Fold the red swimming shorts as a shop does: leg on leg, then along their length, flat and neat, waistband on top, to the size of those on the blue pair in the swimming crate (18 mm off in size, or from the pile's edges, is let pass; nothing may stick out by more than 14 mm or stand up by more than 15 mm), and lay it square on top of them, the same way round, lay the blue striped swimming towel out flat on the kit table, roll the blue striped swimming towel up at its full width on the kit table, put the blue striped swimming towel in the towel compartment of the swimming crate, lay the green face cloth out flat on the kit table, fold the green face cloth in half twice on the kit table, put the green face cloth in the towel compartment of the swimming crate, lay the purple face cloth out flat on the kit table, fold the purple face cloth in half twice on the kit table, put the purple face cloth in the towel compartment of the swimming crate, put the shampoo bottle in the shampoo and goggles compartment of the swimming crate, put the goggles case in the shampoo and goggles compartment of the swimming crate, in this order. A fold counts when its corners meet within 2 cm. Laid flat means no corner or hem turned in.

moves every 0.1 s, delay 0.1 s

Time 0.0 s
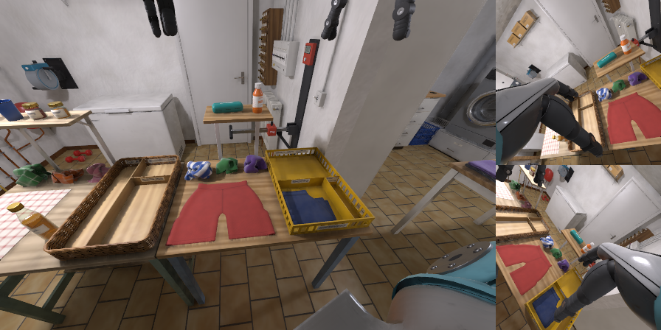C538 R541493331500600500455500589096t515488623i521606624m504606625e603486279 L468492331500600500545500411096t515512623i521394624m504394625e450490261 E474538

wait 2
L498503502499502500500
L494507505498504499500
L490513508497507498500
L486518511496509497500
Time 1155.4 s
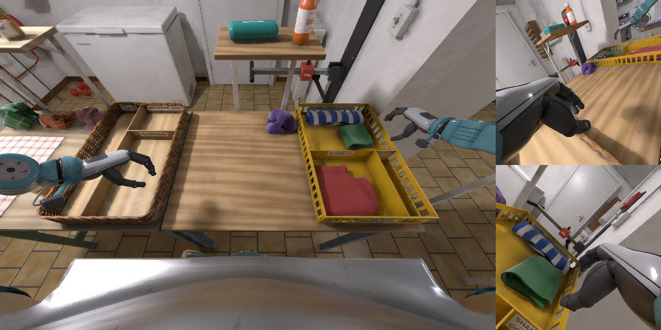C557 R635609367496593537492463593065t515507624i521587626m504587625e627538267 L425600307540592499451520415024t515473624i521433626m504433626e363530232 E500557

R489500500 B500489500
R488500499 B500488500
R486500499 B501486500
R485500500 B501485500
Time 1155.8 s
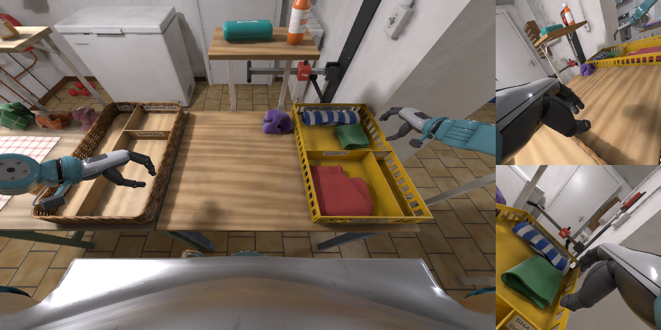C557 R630609367497593537492463593065t515507624i521587626m504587625e628537266 L425600307540592499451520415024t515473624i521433626m504433626e363530232 E500557

R484500501 B500485500
R484501500 B500485499
R483500499 B500484499
R483500500 B501484500
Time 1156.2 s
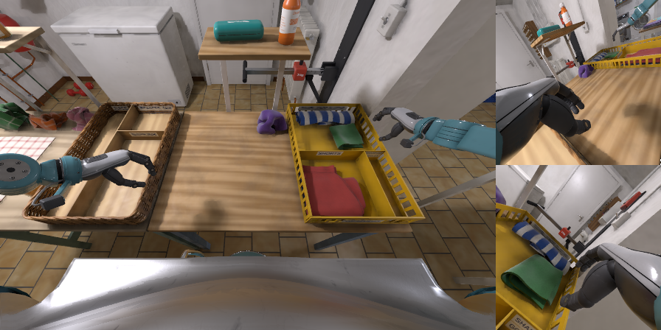C557 R623609367497593537492463593065t515507624i521587626m504587625e628538265 L425600307540592499451520415024t515473624i521433626m504433626e363530232 E500557

R484500500500499500500 B501485500
R485500500 B500485500
R485500499 B500486500
R487500499 B500487500
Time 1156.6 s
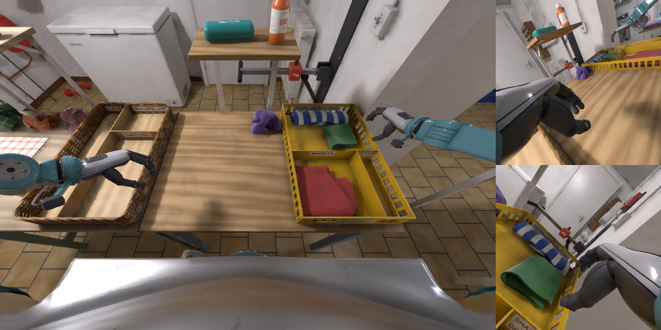C557 R617609367497593537491463592065t515507624i521587626m504587625e628539264 L425601307540592498451520415024t515473624i521433626m504433626e363530231 E500557

R488500500 B501489500
R488500500 B501490500
R490499500 B500491500
R493500500 B500493500
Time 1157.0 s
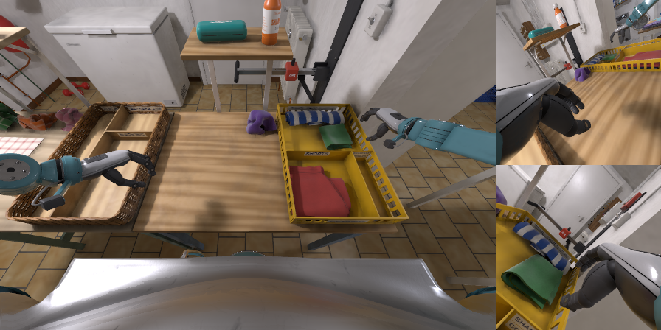C557 R611609367496593537491463592065t515507624i521587626m504587625e628540264 L425600307540592499451520415024t515473624i521433626m504433626e363530232 E500557

R495500500 B500495500
hold
R498500500
hold
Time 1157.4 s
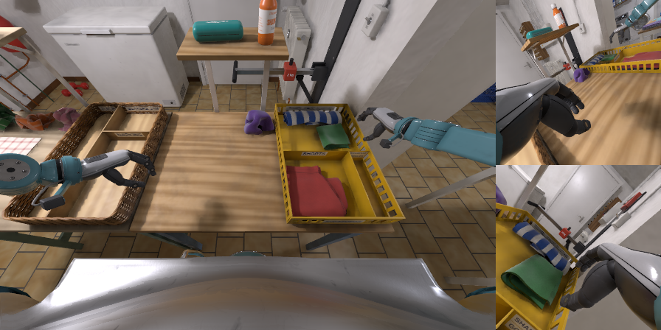C557 R609609367496593537491463592065t515507624i521587626m504587625e628540265 L425600307540592499451520415024t515473624i521433626m504433626e363530232 E500557

hold
hold
R494508504500501500500t500499500i500501500m500502500
R489515507500503500500t500497500i500503500m500503500
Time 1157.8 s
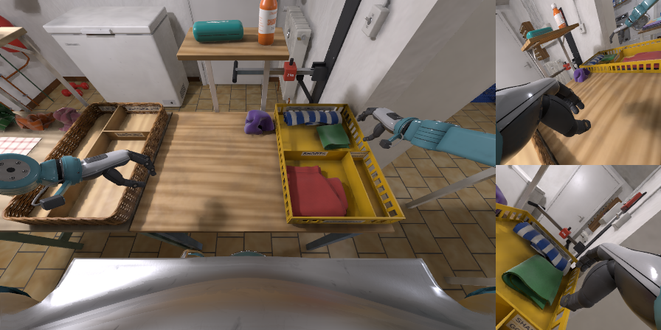C557 R609609367496593537491463592066t515507624i521587626m504587625e628540265 L425600307540592499451520415024t515473624i521433626m504433626e363531232 E500557

R487518508499503500500
R489517508499503500500t500497500i500503500m500502500
R490517507500503500500m500502500
R491516507500503500500t500497500i500502500m500503500
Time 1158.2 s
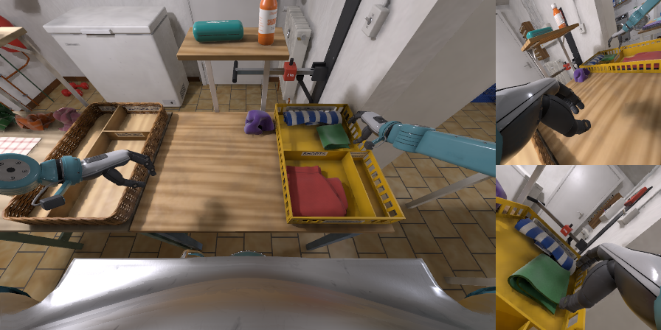C557 R604617370498593536495464593072t515504624i521590626m504590625e625546269 L425600307540592499451520415024t515473624i521433626m504433626e363530232 E500557

R494516506500503500500t500498500
R496515506500503499500
R498516505499502500500
R500515505499501500500
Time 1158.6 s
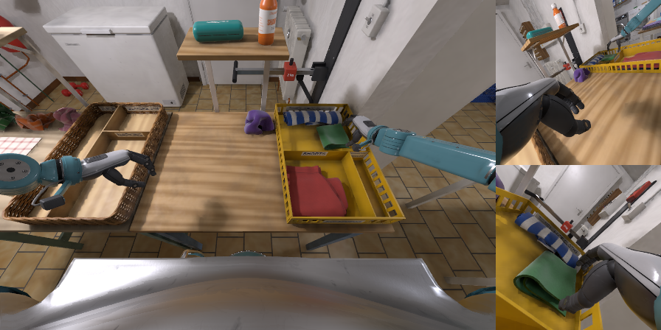C557 R601624373500593536499464593076t515502624i521592626m504593625e621553273 L425600307540592499451520415024t515473624i521433626m504433626e363530232 E500557

R500514504499500500500
R500512504499500500500
R500509505
R499505506
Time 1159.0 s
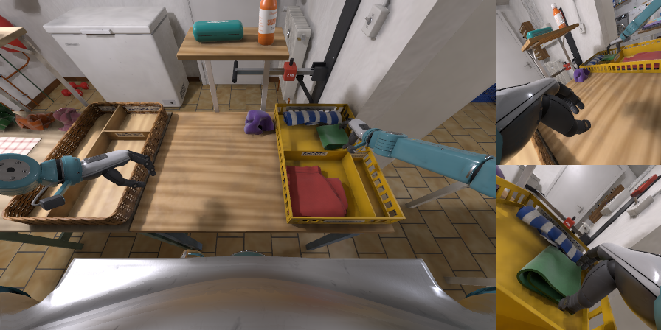C557 R601629374500594534500466594076t515502624i521592626m504593625e618555275 L425600307540592499451520415024t515473624i521433626m504433626e363530232 E500557

R500503506
R500503505
R500503503
R501503501
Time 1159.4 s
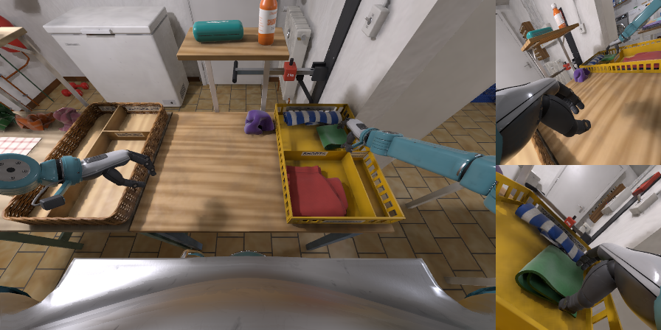C557 R601631377500594534500466594076t515501624i521592626m504593625e616557277 L425600307540592499451520415024t515473624i521433626m504433626e363530232 E500557

R500502500
hold
R501501500
R502501501
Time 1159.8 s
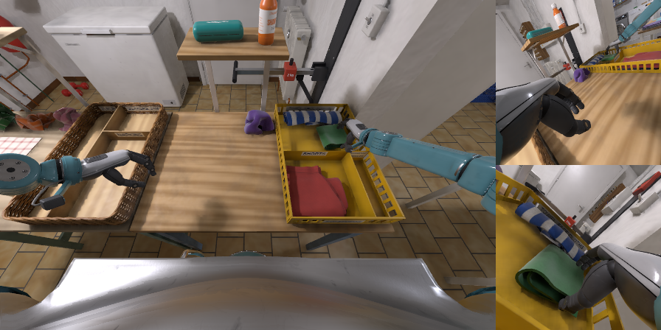C557 R601631377500594534500466594076t515501624i521592626m504593625e616558277 L425600307540592499451520415024t515473624i521433626m504433626e363530232 E500557

R503500501t501500500
R505500501
R507500501
R507500501
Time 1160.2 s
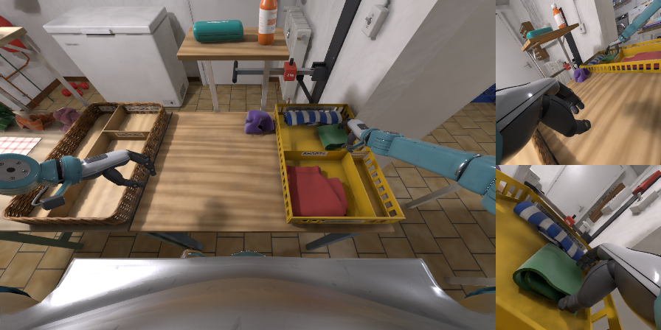C557 R603631377500594534500466594076t516502624i521592626m504593625e616557277 L425600307540592499451520415024t515473624i521433626m504433626e363530232 E500557

R507500501t499500500
R508500502
R508500502
R507500502
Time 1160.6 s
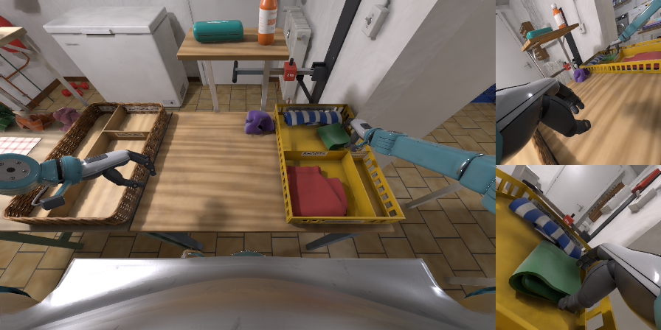C557 R606631378500594534500466594076t516502624i521592626m504593625e616557278 L425600307540592499451520415024t515473624i521433626m504433626e363530232 E500557

R506501501t499499500
R505501501
R504501500
R503500500
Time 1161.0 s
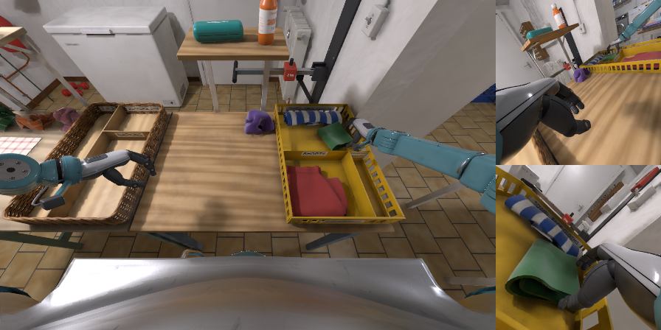C557 R609631378500594534500466594076t515501625i521592626m504593625e615557278 L425600307540592499451520415024t515473624i521433626m504433626e363531232 E500557

hold
hold
hold
R498501499499495500500t499500500
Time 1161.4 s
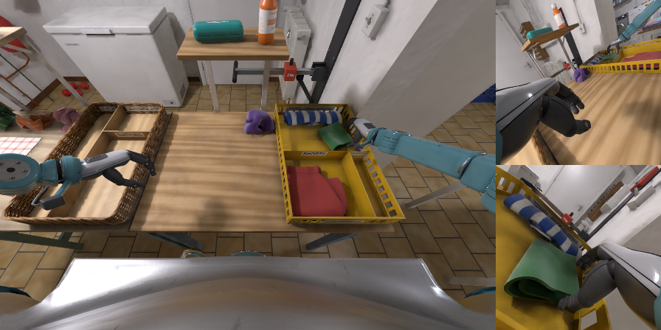C557 R609631378500594534500466594076t515501625i521592626m504593625e615557278 L425600307540592499451520415024t515473624i521433626m504433626e363530232 E500557

R497502497498491499500t500505500i500498500m500498500
R496501497497489499500t500501500i500499500
R496502497497488500500t500504500i500496500m500495500
R498502498497488500500t500504500i500496500m500495500
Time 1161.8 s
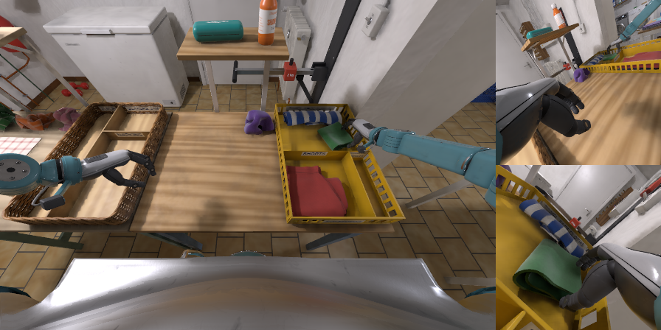C557 R608632377496595531487469594072t515504625i521591626m504591625e615555280 L425600307540592499451520415024t515473624i521433626m504433626e363531232 E500557

R499503499496489500500m500495500
R498503501494494499500t500503500i500496500m500496500
R499504502491498498500i500499500m500499500
R499504502489500497500t500506500i500496500m500498500
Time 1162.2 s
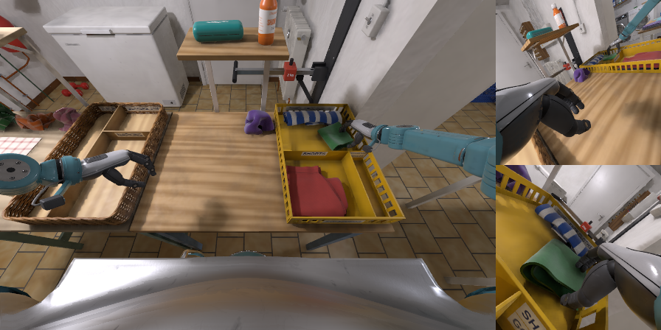C557 R607633376494597523476476594062t515509625i521586626m504585625e612552285 L425600307540592499451520415024t515473624i521433626m504433626e363531232 E500557

R500502502489500497500t500510499i500493499m500496499
Rt500510499
Rt500509499i500493500m500494500
Rt500505500i500495500m500495500
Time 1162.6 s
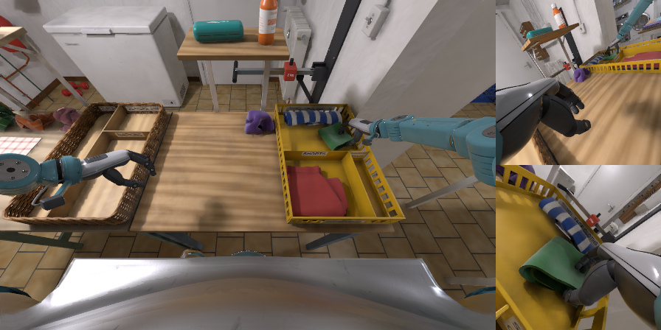C557 R607634377497599512475488596046t515519624i521580625m505581625e606548292 L425601307540592499451520415024t515473624i521433626m504433626e363530232 E500557

Rt500502500
R500501499500499500500t500498500i500499500m500499500
R500502498t500495500i500501500m500501500
R501502497500499500500t500494500i500502500
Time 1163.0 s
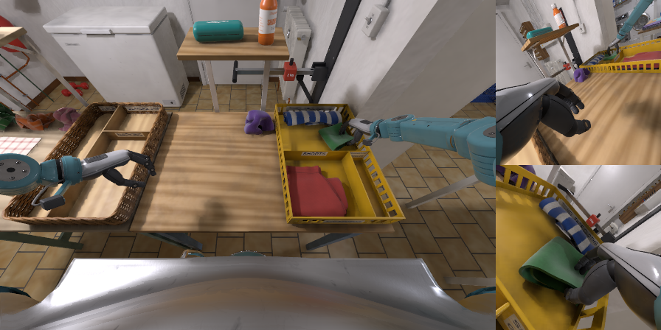C557 R607634376497599512474487596044t515520624i521578625m504578625e606548291 L425600307540592499451520415024t515473624i521433626m504433626e363530232 E500557

R500501498500499500500i500501500
R500501498500498500500t500497501m500499501
R500501498t500500501i500498501m500498501
R500502497500499500500t500504500i500498500m500499500
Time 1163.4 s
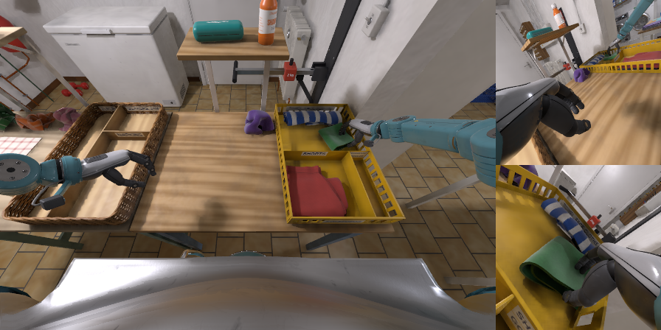C557 R607634376496599512472487595051t515514624i521580625m504580625e607548291 L425600307540592499451520415024t515473624i521433626m504433626e363530232 E500557

Rt500509499i500495499m500498499
R500502498500499500500t500512498i500493499m500497499
Ri500493500m500497500
R500501499500499500500t500507499i500494500m500496500
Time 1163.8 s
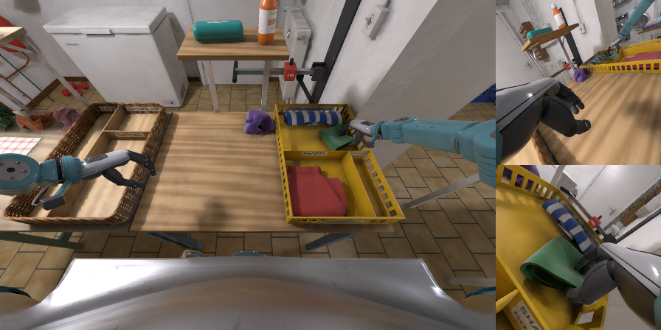C557 R607634375496599513471487595037t515525623i521575625m504577625e608548290 L425600307540592499451520415024t515473624i521433626m504433626e363531232 E500557

Rt500503500
R499501498496501499500t500498501i500499500m500499500
R499500498492503498500t500494501i500501500m500501500e494492508
R499499498491504498500t500486501i500508500m500507501
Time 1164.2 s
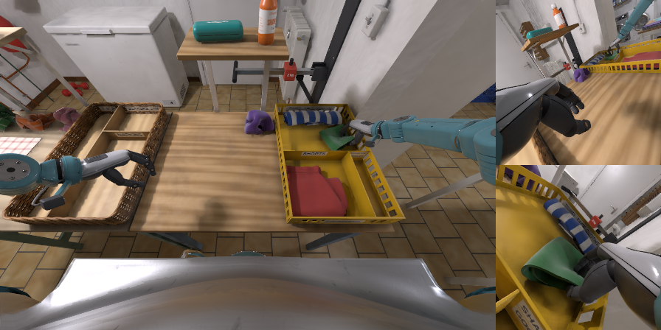C557 R607634375497599510472490595035t515525624i521574625m504575625e607547291 L425600307540592499451520415024t515473624i521433626m504433626e363531232 E500557

R500498497491504498500t500493501i500502500m500501501
R500494497495503499500t500491500i500507500m500505500
R500490498500502499500t500497500i500503500m499501500
R501487498502502500500t500493500i500509500m499507500e511487493
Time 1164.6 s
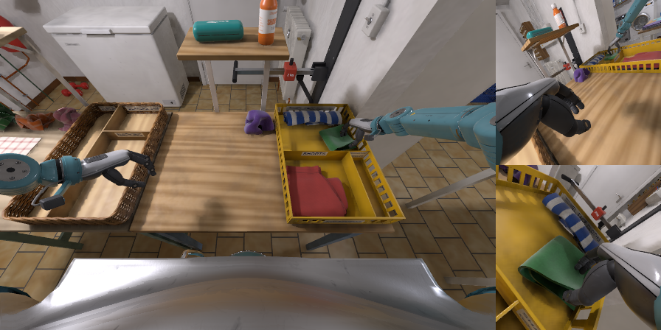C557 R607632373500600501477499597051t515514624i521580625m504581625e605542294 L425600307540592499451520415024t515473624i521433626m504433626e363530232 E500557

R501483498503502501500t500498500i500502500m500502500e514487490
R503480496507503501500t500496500i500503500m500504500
R506477494510503502500t500497500
R509474492511504502500m500502500
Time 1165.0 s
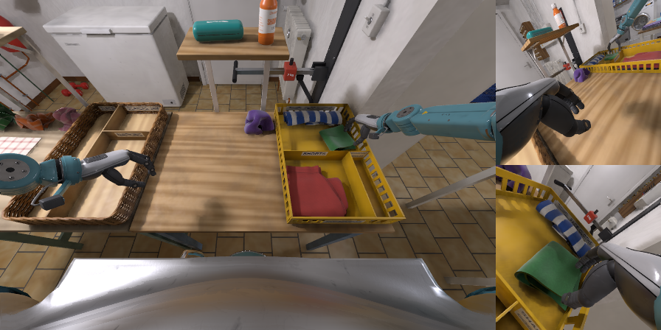C557 R608624372499600509480491598060t515510624i521585625m504585625e611535289 L425600307540592499451520415024t515473624i521433626m504433626e363530231 E500557

R512471490511504502500t500498500i500501500
R513472489511504502500i500501500
R513476490512504502500t500498500i500502500m500501500
R510483492512504502500i500501500
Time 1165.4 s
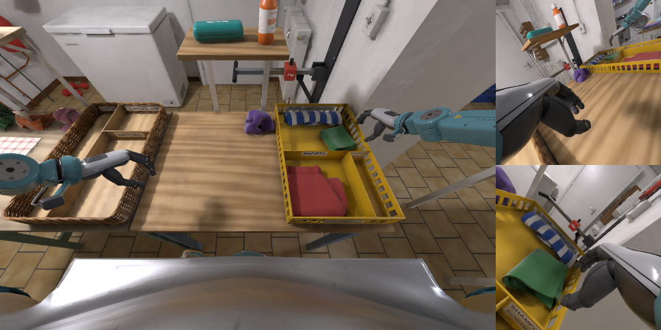C557 R613612368497597525487475596064t515508624i521586625m504586625e622530277 L425600307540592499451520415024t515473624i521433626m504433626e363530232 E500557

R508488493510504502500t500499500
R505493496507502501500
hold
hold
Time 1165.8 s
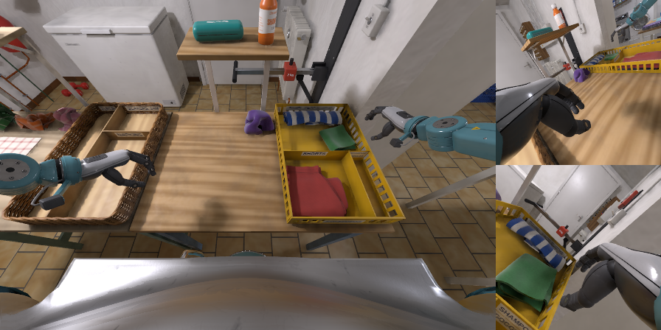C557 R616608367497593538491462592065t515507624i521587625m504587625e628534267 L425600307540592499451520415024t515473624i521433626m504433626e363530232 E500557

hold
hold
R490508509497499500500t500503500i500497500m500497500
R482516518494498499500i500498500m500499500
R479520521492497499500t500507500i500495500m500498500
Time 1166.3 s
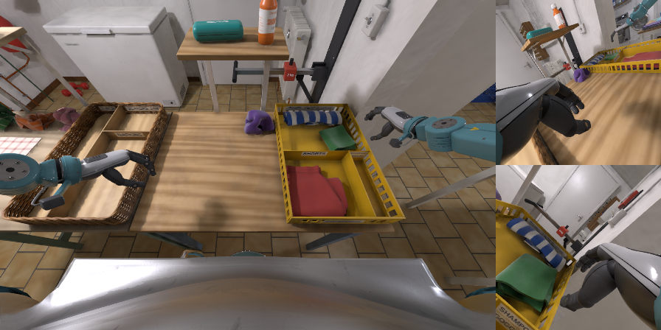C557 R614609368496593536491464593064t515507624i521586625m504586625e627534269 L425600307540592499451520415024t515473624i521433626m504433626e363530232 E500557

R482519519492497499500t500504500m500496500
R485519515493497499500t500504500i500495500m500495500
R488518513493497499500t500504500i500495500m500495500
R491518509493497499500i500495500m500495500
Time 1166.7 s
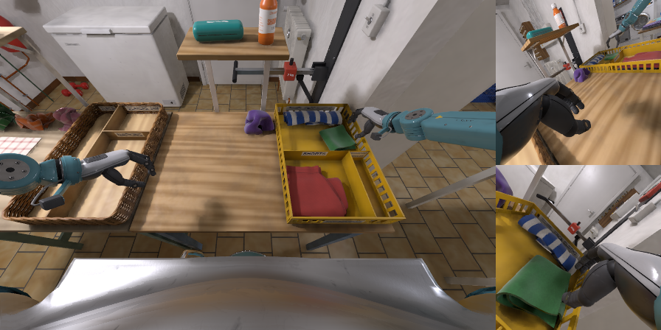C557 R606617375496597525486474596054t515512624i521581625m504582625e618535282 L425600307540592499451520415024t515473624i521433626m504433626e363530232 E500557

R494518507492497498500t500504500i500495500m500495500
R497518504492498498500t500504500m500496500
R499518502492499498500m500499500
R500517501492500499500t500501500m500499500
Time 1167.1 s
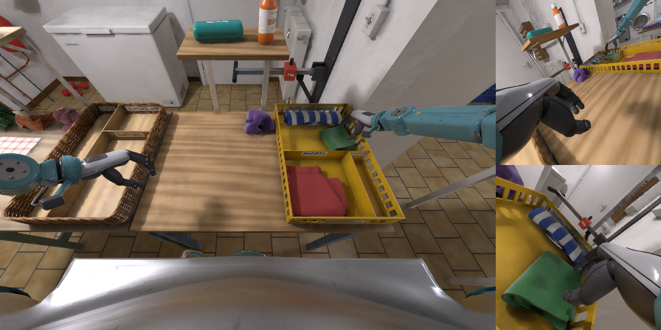C557 R604625378497599514481486597044t515517624i521575625m504576625e609539291 L425600307540592499451520415024t515473624i521433626m504433626e363530232 E500557

R500515502492500499500t500502500i500498500m500498500
R500511501495500499500t500501500i501500500m500499500
R500508500498500499500e495510502
R500506500499500499500i500501500e498508499
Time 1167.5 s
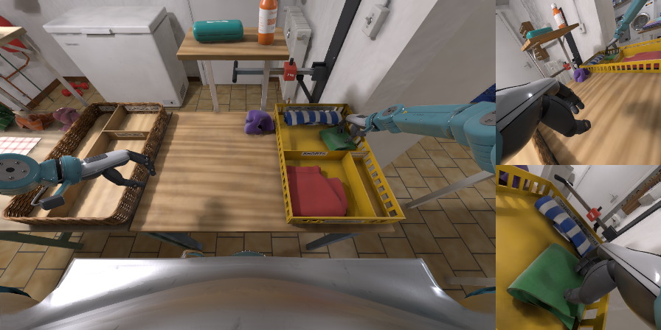C557 R604631378499600504481496598040t515519625i521574625m504575625e602543295 L425600307540592499451520415024t515473624i521433626m504433626e363530231 E500557

R500505500e498506500
Re499504500
hold
R501503500499501500500
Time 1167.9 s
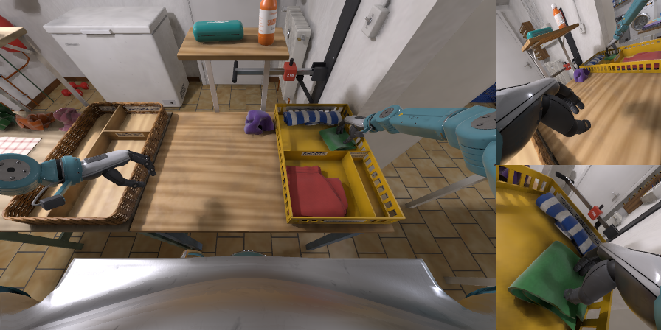C557 R604633378500600503481497598041t515519625i521574625m504575625e602546295 L425601308540592499451520415024t515473624i521433626m504433626e364531232 E500557

R502503500
R503502500500501500500i500501500
R504502499
R505503499500501500500
